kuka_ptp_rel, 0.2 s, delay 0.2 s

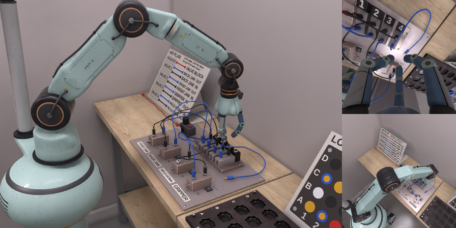R joints 30 35 86 3 54 70, 497 -280 161, 3 0 -100, -20 -98 0, 25, tips 0 -21 147, 18 11 147, -18 11 147. Torso joints 318. Camera -279 -1015 755, 53 73 -44, 81 -59 -2

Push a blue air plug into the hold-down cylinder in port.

PTP_REL {A1 1.06, A2 0.96, A3 -0.94, A4 0.35, A5 -0.01, A6 -9.05}
GRIP(25.3)
